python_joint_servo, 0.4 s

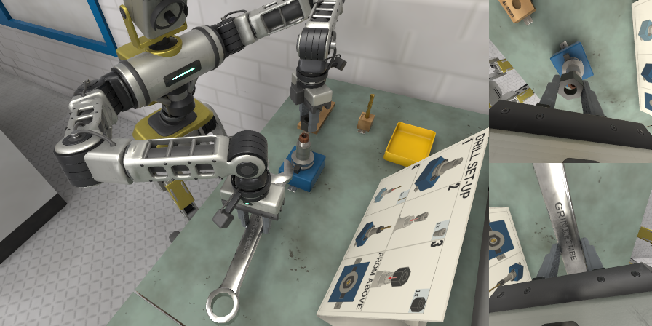R joints 105 24 -99 70 -76 93 -71, 537 -136 150, 0 -1 -100, -90 -45 0, 37. L joints 118 38 -103 100 112 -91 128, 431 148 186, 0 0 -100, 93 -38 0, 36. Torso joints 356. Base. Camera 807 -340 713, -55 39 -74, 66 74 -9
right.servo_j([1.839, 0.421, -1.720, 1.230, -1.334, 1.620, -1.237])
right.gripper.move(0.037)
left.servo_j([2.064, 0.660, -1.798, 1.749, 1.961, -1.583, 2.233])
left.gripper.move(0.036)
torso.move(0.356)
base.move(0.000, 0.000, 0.000)

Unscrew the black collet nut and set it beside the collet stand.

right.servo_j([1.843, 0.422, -1.718, 1.230, -1.332, 1.624, -1.236])
right.gripper.move(0.027)
left.servo_j([1.995, 0.942, -1.838, 1.896, 1.826, -1.570, 1.971])
left.gripper.move(0.026)
